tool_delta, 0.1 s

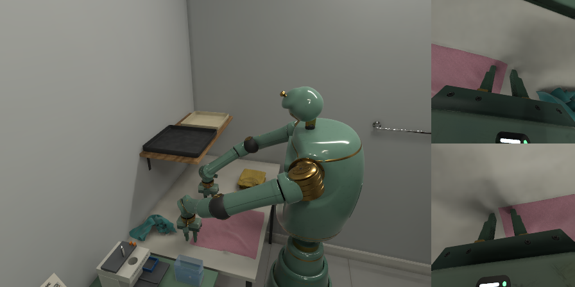R -67 991 1272, 3 100 -1, 96 -3 -28, 32. L -152 991 986, 3 100 -1, -96 3 27, 32. Base. Camera 1010, -1 43 90, 100 3 0

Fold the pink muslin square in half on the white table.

R498501502500500500500 L499500503500500500500 B500500500
